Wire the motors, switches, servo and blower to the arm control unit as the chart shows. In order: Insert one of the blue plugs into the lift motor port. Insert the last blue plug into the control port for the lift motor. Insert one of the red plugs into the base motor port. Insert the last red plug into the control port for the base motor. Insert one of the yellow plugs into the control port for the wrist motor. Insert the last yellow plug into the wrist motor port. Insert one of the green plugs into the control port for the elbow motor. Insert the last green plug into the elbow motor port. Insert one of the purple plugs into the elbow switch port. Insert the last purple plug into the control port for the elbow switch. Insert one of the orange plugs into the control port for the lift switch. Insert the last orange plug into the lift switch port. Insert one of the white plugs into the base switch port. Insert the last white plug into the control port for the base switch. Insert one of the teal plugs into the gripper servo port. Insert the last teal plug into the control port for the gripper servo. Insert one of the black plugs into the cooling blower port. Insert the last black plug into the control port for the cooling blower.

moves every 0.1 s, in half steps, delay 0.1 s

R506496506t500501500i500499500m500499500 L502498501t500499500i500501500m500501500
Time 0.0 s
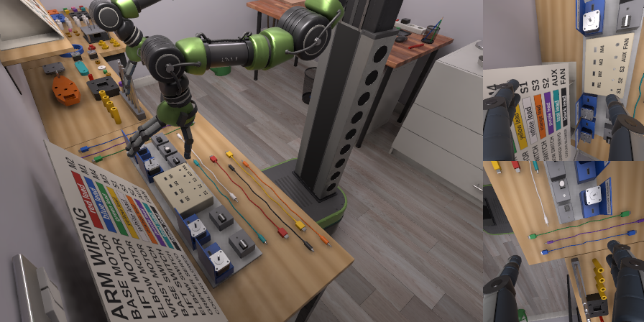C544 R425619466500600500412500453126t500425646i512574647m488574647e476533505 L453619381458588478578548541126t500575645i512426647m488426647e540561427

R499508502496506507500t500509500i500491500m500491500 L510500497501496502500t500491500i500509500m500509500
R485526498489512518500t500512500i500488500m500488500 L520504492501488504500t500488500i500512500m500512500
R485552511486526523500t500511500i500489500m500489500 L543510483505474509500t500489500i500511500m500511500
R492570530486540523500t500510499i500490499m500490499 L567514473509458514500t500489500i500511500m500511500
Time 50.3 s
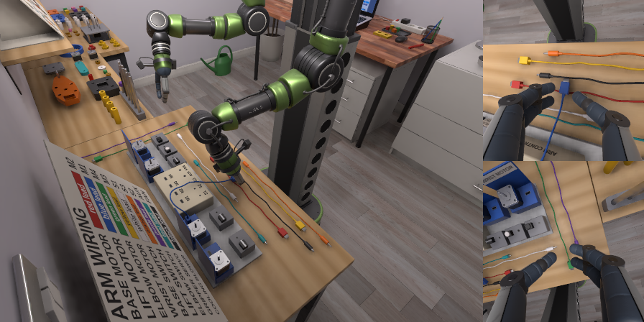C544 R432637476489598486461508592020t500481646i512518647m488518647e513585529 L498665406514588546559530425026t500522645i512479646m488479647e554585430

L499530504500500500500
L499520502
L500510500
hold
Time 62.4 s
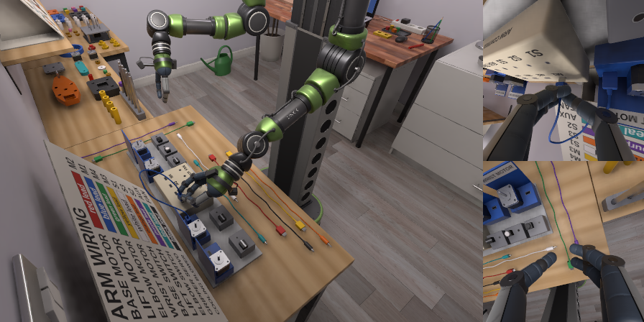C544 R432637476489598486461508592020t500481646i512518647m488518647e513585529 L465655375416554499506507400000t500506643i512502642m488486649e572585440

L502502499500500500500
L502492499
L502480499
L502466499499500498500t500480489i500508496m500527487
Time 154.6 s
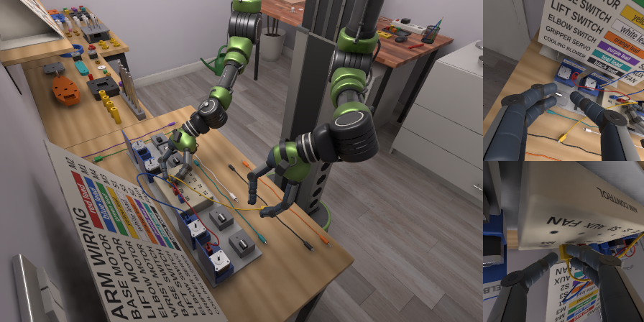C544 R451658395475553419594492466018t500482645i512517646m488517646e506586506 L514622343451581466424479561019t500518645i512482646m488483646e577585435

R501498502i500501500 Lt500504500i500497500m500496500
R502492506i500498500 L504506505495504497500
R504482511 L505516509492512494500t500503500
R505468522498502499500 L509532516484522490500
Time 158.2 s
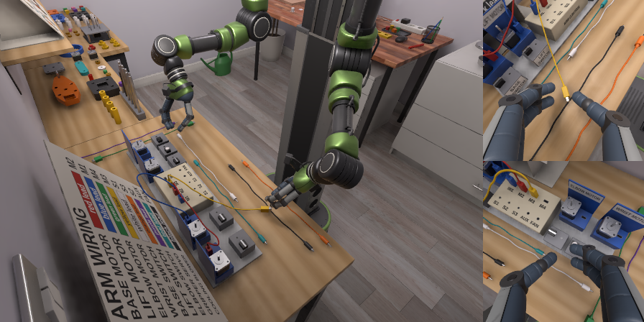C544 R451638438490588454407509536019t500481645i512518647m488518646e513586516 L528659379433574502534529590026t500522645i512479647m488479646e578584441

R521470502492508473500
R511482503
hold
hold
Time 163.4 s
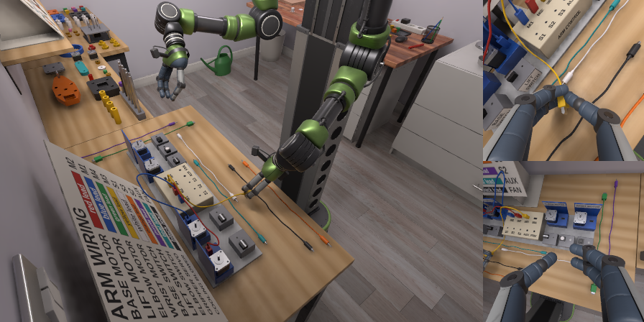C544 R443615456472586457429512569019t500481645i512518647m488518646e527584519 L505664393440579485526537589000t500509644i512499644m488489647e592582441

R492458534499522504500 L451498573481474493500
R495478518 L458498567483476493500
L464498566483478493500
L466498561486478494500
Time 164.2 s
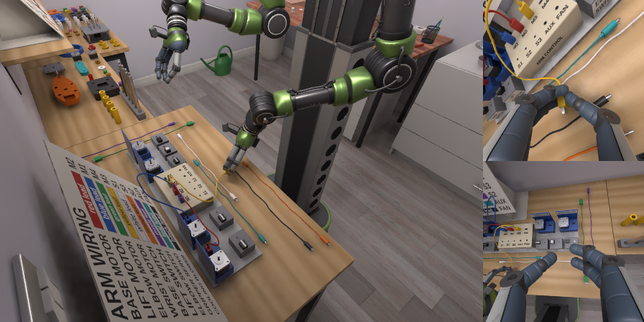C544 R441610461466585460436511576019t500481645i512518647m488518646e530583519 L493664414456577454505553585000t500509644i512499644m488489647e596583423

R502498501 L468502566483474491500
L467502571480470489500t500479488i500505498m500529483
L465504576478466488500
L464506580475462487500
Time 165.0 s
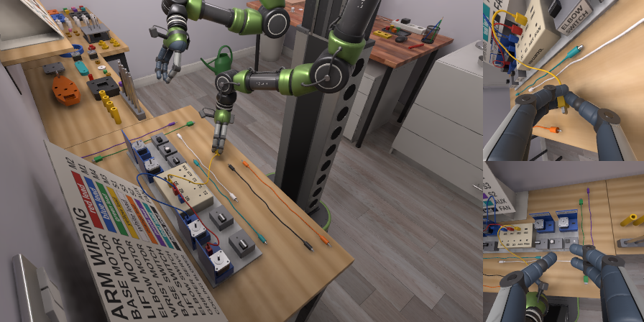C544 R441610461466585460436511576019t500481645i512518647m488518646e530583519 L480666441495560420483578560000t500509644i512499644m488489647e554583435

L482508551483476493500
L491512532490482495500
L497514518495490497500
L502512508
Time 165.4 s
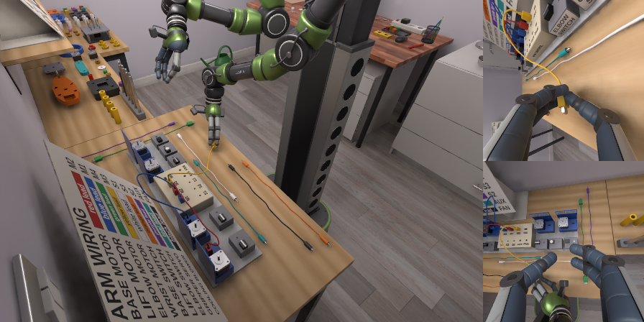C544 R441610461466585459436511576019t500481645i512518647m488518646e530583519 L478667448506553416480583551000t500509644i512499644m488489647e538576447

L503510503500498500500t500484492i500502499m500523488
Lt500494498i500501500m500508497
L502502499t500501500i500499500m500499500
Lt500502500i500498500m500498500
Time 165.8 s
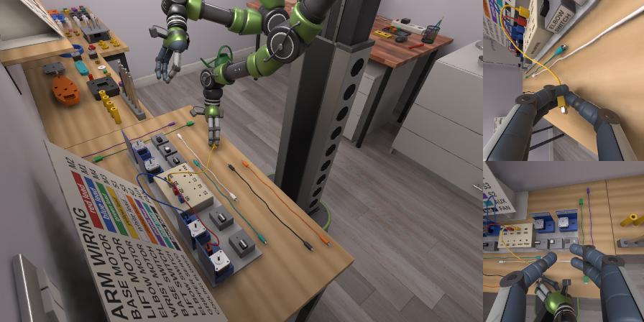C544 R441610461466585459436511576019t500481645i512518647m488518646e530583519 L478669449508553415479584550000t500509644i512499644m488489647e536574449

Lt500503499i500496500m500497499
Lt500504499i500495500m500497499
Lt500507501i500488502m500495500
Lt500508502i500488502m500497500
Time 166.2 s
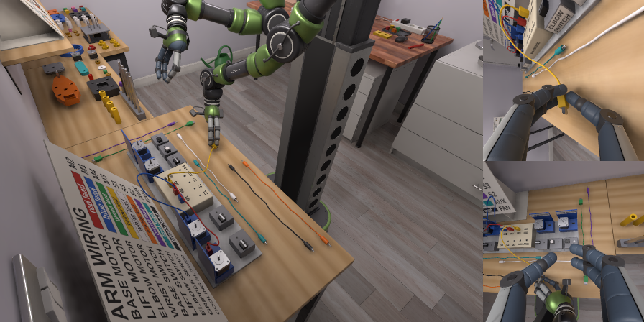C544 R441610461466585459436511576019t500481645i512518647m488518646e530583519 L478669449508553416479584551006t500513643i512495644m488485647e536574449

Lt500509502
Lt500508502i500495501
L502500501t500508501i500497501
L502498506
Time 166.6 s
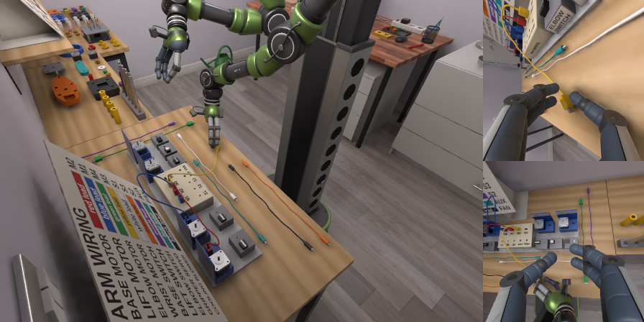C544 R441610461466585459436511576019t500481645i512518647m488518646e530583519 L478669449508554416479583551018t500519645i512485646m488483647e537575448

L502494512
L501486523t500506501
L499476532t500509501i500496500m500496500
L497464539t500505500
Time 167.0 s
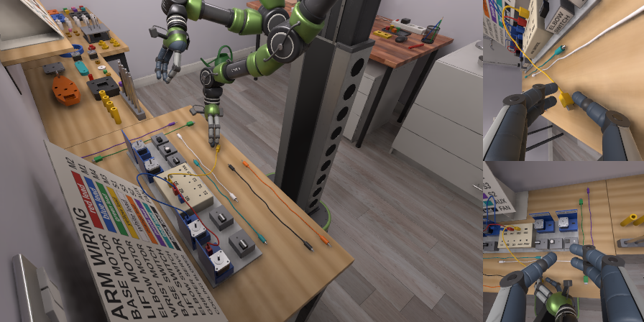C544 R441610461466585459436511576019t500481645i512518647m488518646e530583519 L478667452508553416479584551026t500526646i512483647m488482647e536574450

L498456540t500498500
L500458534t500494499i500498500
L501466525
L504480513
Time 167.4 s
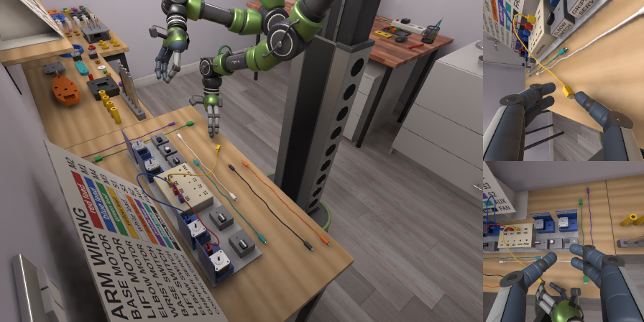C544 R441610461466585459436511576019t500481645i512518647m488518646e530583519 L477660459508553416479584551027t500523646i512479647m488479647e537574451

L502490506
hold
L502498499
hold
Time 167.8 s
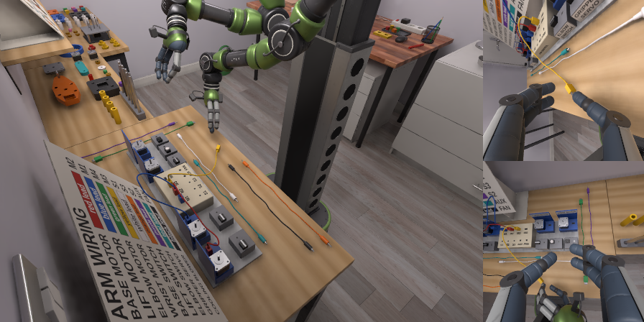C544 R441610461466585459436511576019t500481645i512518647m488518646e530583519 L477659460508553416479584551026t500522645i512479647m488479647e537574452

hold
hold
R506498498
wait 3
L505500494504498501500
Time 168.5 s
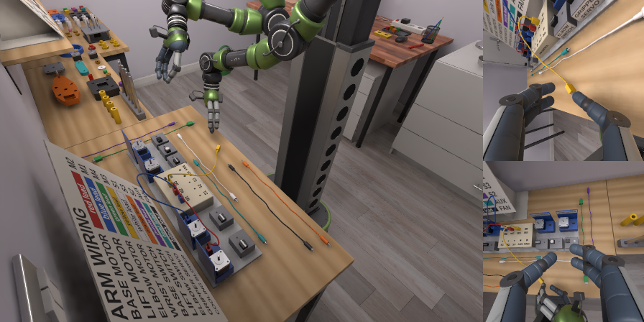C544 R442610461466585459436511576019t500481645i512518647m488518646e531583519 L477659460508553416479584551026t500522645i512479647m488479647e537574452

L509502487509496501500
L517502472516494504500
R503500497i500499500 L524500461523492506500
R507504496506496505500m500499500 L537488449530490510500
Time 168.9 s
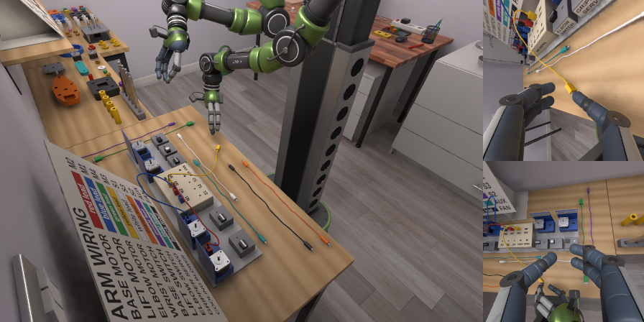C544 R442610461466585459436511576019t500481645i512518647m488518646e531583519 L479659456509560421476579557026t500522645i512479647m488479647e544578445

R512512492512492507500 L547476442535490512500
R521522487523482514500 L555458435538490514500
R527530485531474520500 L557448428537488512500
R531534484540466528500 L553446415534482508500
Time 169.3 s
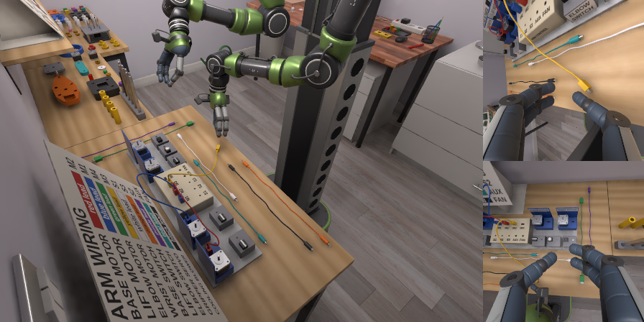C544 R445614459463587468427494568018t500481645i512517647m488517646e530583522 L489652443509579440466559573026t500522645i512479647m488479647e564585429

R531534484542460535500 L547456400533474505500
R526530484539452538500 L537472382532464501500
R518524484533448540500 L531486367532458496500
R510520484524442537500 L532494358534452496500
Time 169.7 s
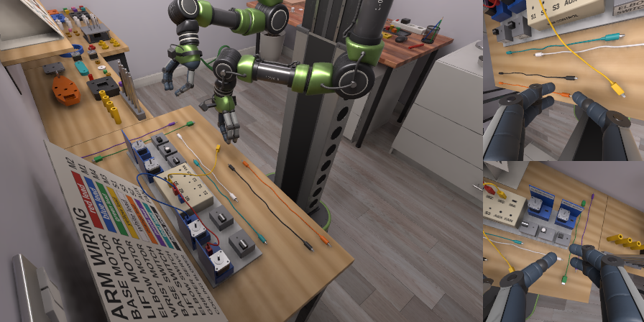C544 R448619456452584476417465544018t500481645i512517647m488517646e529582528 L495648426518589458452545575026t500522645i512479647m488479647e578586423

R506518486515438535500 L537496355535450500500
R507516488507434531500 L542492356535450506500
R509516489502430529500 L541486360536452514500
R516518491501428525500 L531476363532456524500
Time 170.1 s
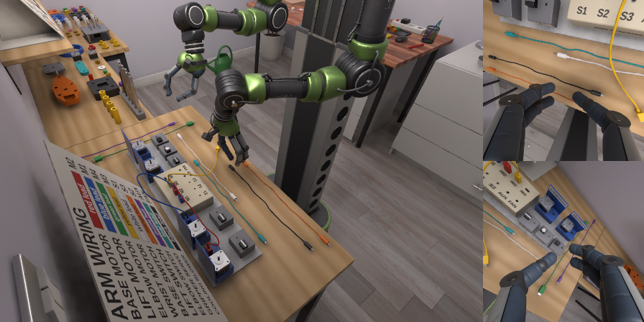C544 R449622453448576461416446507018t500481645i512517647m488517646e530582530 L501647401525596488429527565026t500522645i512479647m488479647e580586426

R522520491501428525500 L519466364528460531500
R529520493501428523500 L507454364522466537500
R532522494501426523500 L499446366516472539500
R531522493503426522500 L502446376509478537500
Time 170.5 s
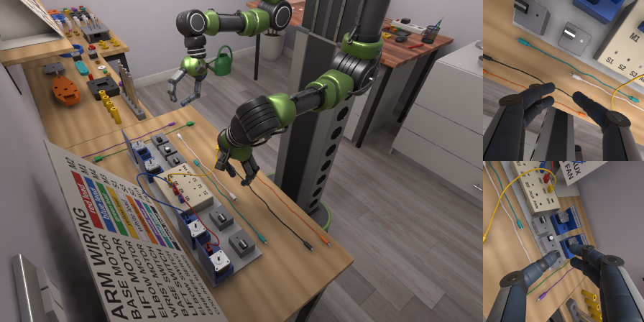C544 R454626451462569438433433467018t500481645i512517647m488517646e533581531 L502638374501600509412496548026t500522645i512479647m488479647e576586426

R531522491507428523500 L505448394504484532500
R529522487511430524500 L509460420499488525500
R524522484514430525500 L507472448499492517500
R523522485516430524500 L506484473
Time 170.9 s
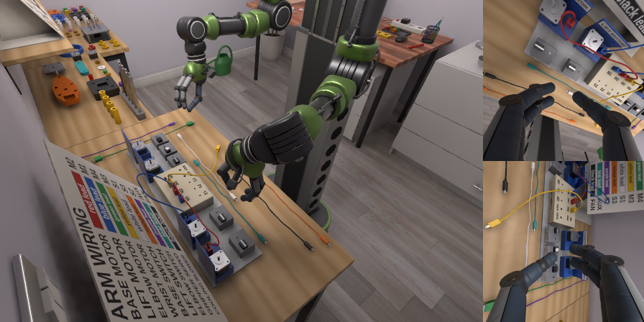C544 R459631448482569430465429439018t500481645i512517647m488517646e531581531 L502632360485598509411482542026t500522645i512479647m488479647e572586421

R521522487518428524500 L503494491499498502500
R520522490517428522500 L502498499
R520524492519430521500
R523526493520430519500
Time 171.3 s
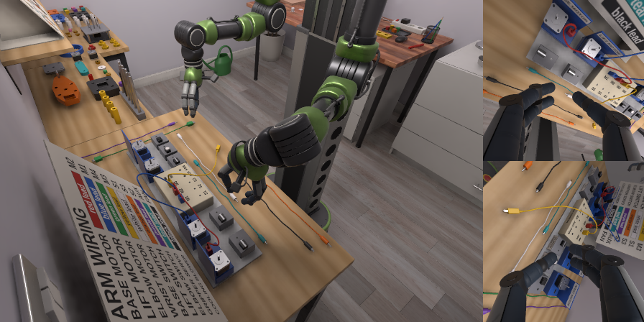C544 R463635446502576435505435424018t500481645i512517647m488517646e526583529 L502631359485598509411482541026t500522645i512479647m488479647e572586420

R524528490522430518500
R524528489524428516500
R523530485523428514500
R523528485524428511500
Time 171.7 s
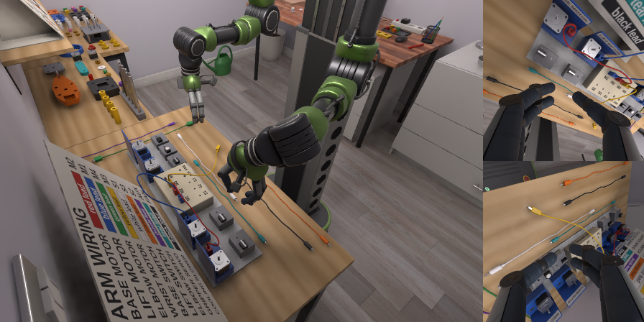C544 R467640444519584449540446426018t500481645i512517647m488517646e519584526 L502631359485598509411482541026t500522645i512479647m488479647e572586421

R521528485524430511500
R521524487526430511500
R519524488528430510500
R519530486531432507500
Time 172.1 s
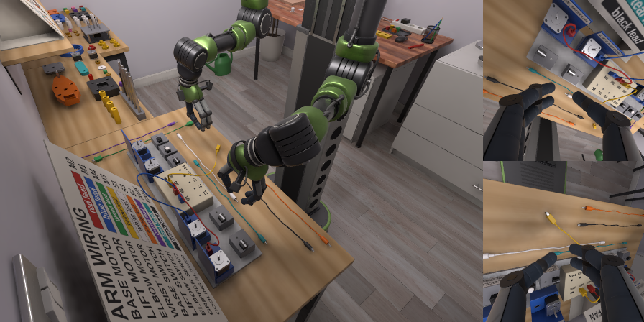C544 R471646442531593479576463446018t500481645i512517647m488517646e513585520 L502631359485598509411482541026t500522645i512479647m488479647e572586421

R516538485535434504500
R518548482538436501500
R519554480543438497500
R521552481547440496500
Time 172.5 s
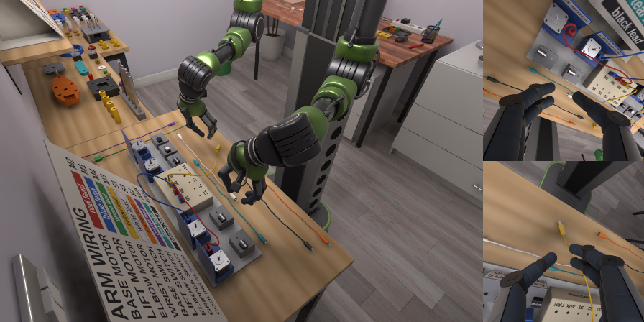C544 R474655439533593515592472472018t500481645i512517647m488517646e506586507 L502631359485598509411482541026t500522645i512479647m488479647e572586421

R522546483548442494500
R523534485548444494500
R523522487548444494500
R522508489544450495500
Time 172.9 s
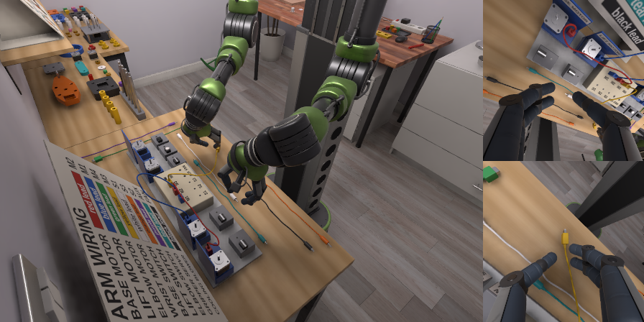C544 R478661437525581553596472498018t500481645i512517647m488517646e502582488 L502631359485598509411482541026t500522645i512479647m488479647e572586421

R519500492539456497500
R513494494529468498500
R510494497520476498500
hold
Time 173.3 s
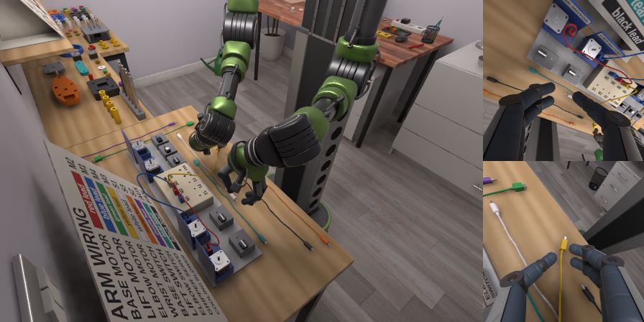C544 R480660436514570570595470512018t500481645i512517647m488517646e502578476 L503631359485598509411482541026t500522645i512479647m488479647e572586421

hold
R501498502
hold
hold
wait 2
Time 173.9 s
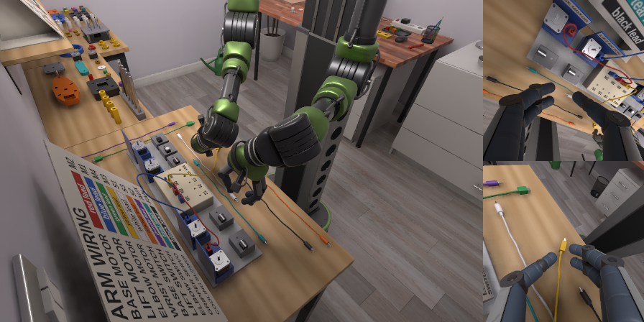C544 R480660436513569571594469512018t500481645i512517647m488517646e502578475 L503631359485598509411482541026t500522645i512479647m488479647e572586421

R497500505 L499498504
hold
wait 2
R501500504
hold
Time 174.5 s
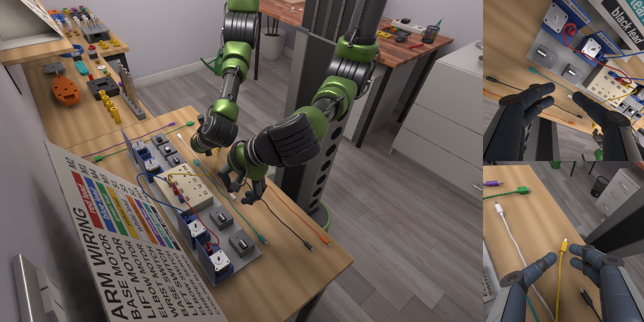C544 R480660436513569571594469512018t500481645i512517647m488517646e502578476 L502631360485598509411482541026t500522645i512479647m488479647e572586421

R501502504
R502508508
R502518514
R505530524
R506540527
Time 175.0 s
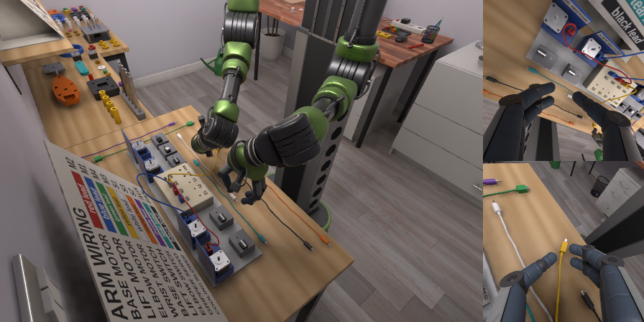C544 R481664439513569571594469512018t500481645i512517647m488517646e502578476 L502631360485598509411482541026t500522645i512479647m488479647e572586421

R506542525
R503538518
R503528510
R502518506
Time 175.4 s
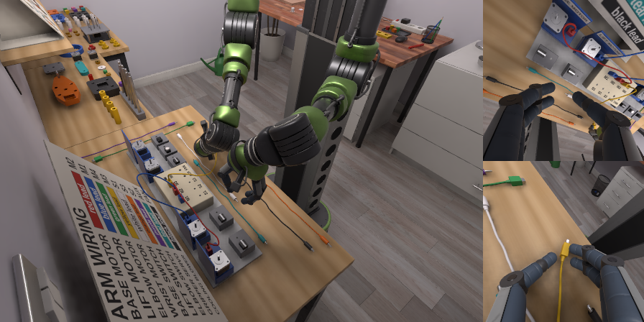C544 R481670442513569571594469512018t500481645i512517647m488517646e502578475 L502631360485598509411482541026t500522645i512479647m488479647e572586421

hold
R501502502t500504500i500495500m500496500
Rt500504500
Rt500504500i500494500m500495500
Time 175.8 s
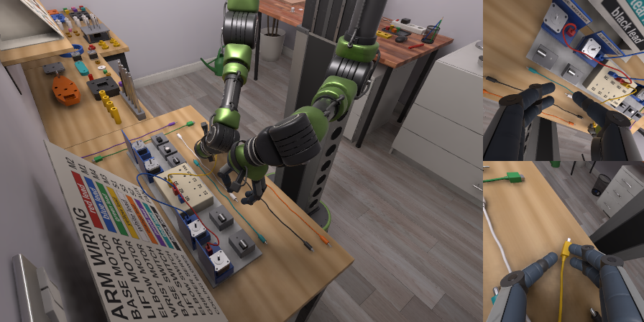C544 R481671442513569571594470512013t500484645i512514647m488515646e502577474 L502631360485598509411482541026t500522645i512479647m488479647e572586421

Rt500504500i500494499m500495500
Rt500504500i500499499m500495500
Rt500504500m500495500
Rt500499500m500495500
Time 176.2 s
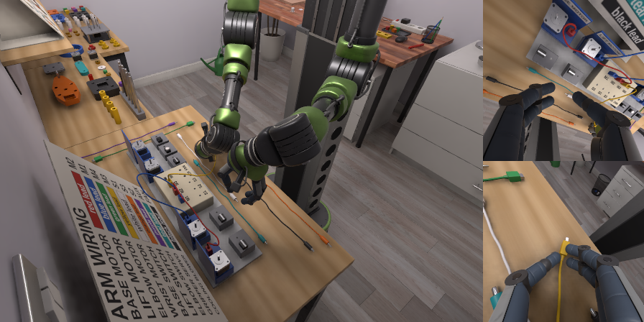C544 R481671442513569571594469512005t500489645i512512646m488509647e502577474 L502631360485598509411482541026t500522645i512479647m488479647e572586421

Rm500495500
Rt500504498i500497499m500496498
Rt500515493i500490496m500489494
Rt500524487i500483492m500482490
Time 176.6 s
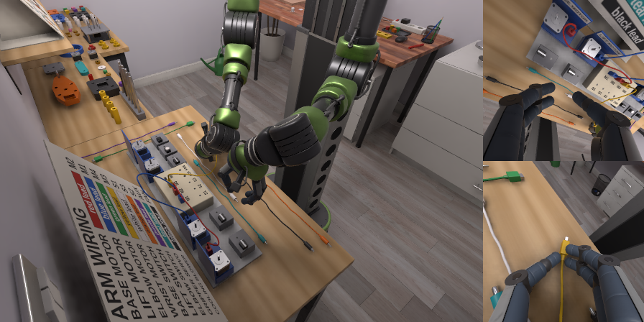C544 R481671442513569571594469512000t500491644i512511646m488506646e502577474 L502631360485598509411482541026t500522645i512479647m488479647e572586421

Rt500519490i500484493m500485492
Rt500517491
Rt500517491i500483492m500485492
Rt500518490i500482492m500484492
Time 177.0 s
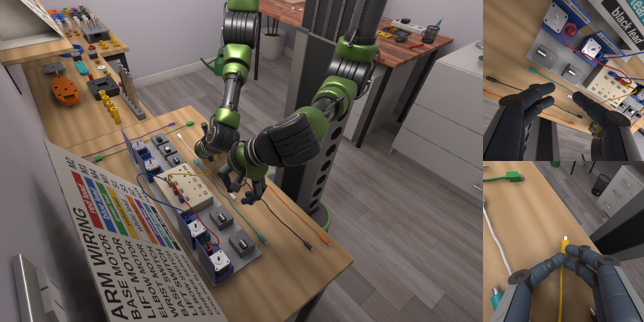C544 R481671442513569571594469512000t500495642i512511646m488505645e502577474 L502631360485598509411482541026t500522645i512479647m488479647e572586421

Ri500481491
Rt500519489m500483491
R501492502
R499484504497502497500
R499478509493502490500i500481491
R498476515485502479500t500516491i500483492m500485492
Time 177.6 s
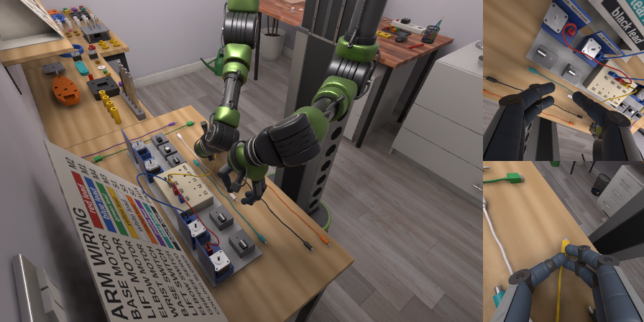C544 R481669442515570570594468512000t500497641i512505643m488505645e502579478 L502631359485598509411482541026t500522645i512479647m488479647e572586421

R498482520476504470500t500510495i500493497m500489494
R496490522470504463500t500511495i500494498m500487494
R497496524467504460500t500514493i500492497m500485493
R497498524464504459500t500510495i500494497m500488494
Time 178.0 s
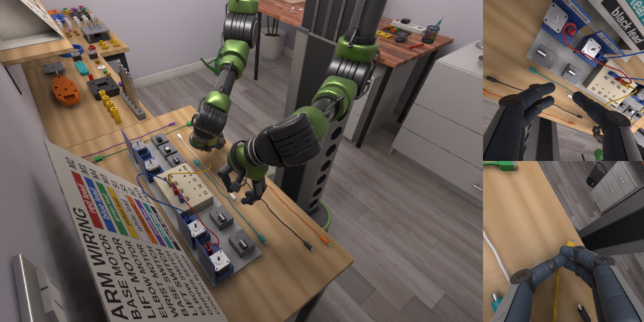C544 R481667445532576557586452517000t500498642i512503643m488505646e502583493 L502631360485598509411482541026t500522645i512479647m488479647e572586421

R497500524464504459500t500511495i500493497m500487494
R494500523466506458500
R494500523467506460500
R496500522467506460500t500511494
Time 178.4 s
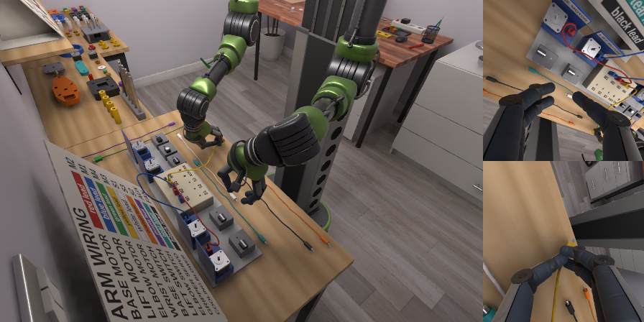C544 R481667449555575537570434528000t500498642i512504644m488505646e503585503 L502631360485598509411482541026t500522645i512479647m488479647e572586421

R497502524465504461500
R497502524465504461500
R496506520468504464500
R496508516474504470500
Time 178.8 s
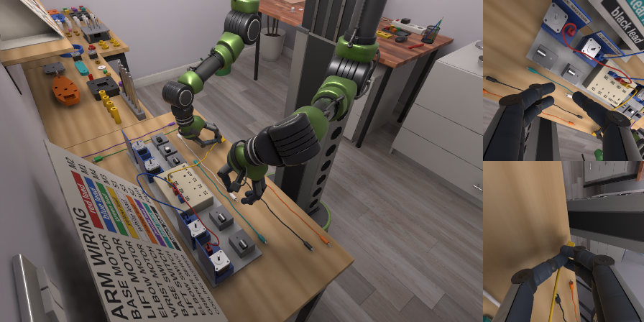C544 R481667452573566520554427541000t500498642i512504644m488505646e504585507 L502631360485598509411482541026t500522645i512479647m488479647e572586421

R499512511483502480500
R500512506
R501510504
R502504501
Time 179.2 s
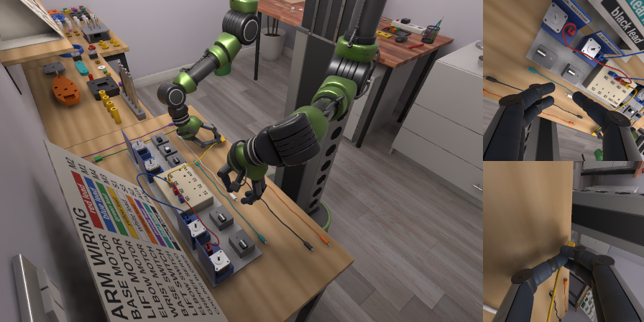C544 R480669453577562516550426545000t500498642i512504644m488505646e502585507 L502631360485598509411482541026t500522645i512479647m488479647e572586421

hold
hold
hold
R493498504503498503500
R485496505505492509500
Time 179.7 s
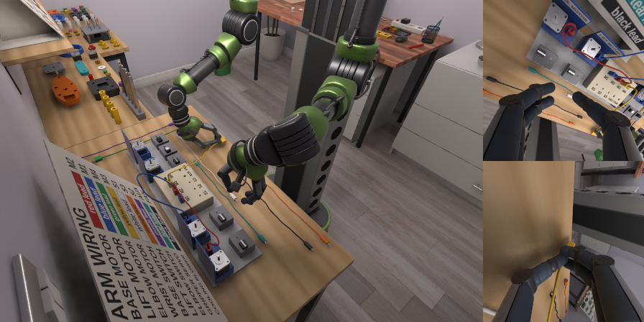C544 R480669453576562517550426545000t500498642i512504644m488505646e502585506 L502631360485598509411482541026t500522645i512479647m488479647e572586421

R475496506509488516500
R469498507512484519500
R471500507512486517500
R477500507510488512500
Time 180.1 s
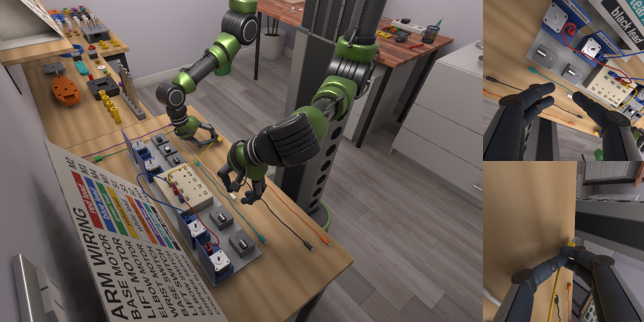C544 R475669454568568527554428544000t500498642i512504644m488505646e501585505 L502631360485598509411482541026t500522645i512479647m488479647e572586421

R487500504506492506500t500505497i500497499m500492496
Rt500494501i500506501m500503499
Rt500486503i500512502m500510500
Rt500485504m500512501
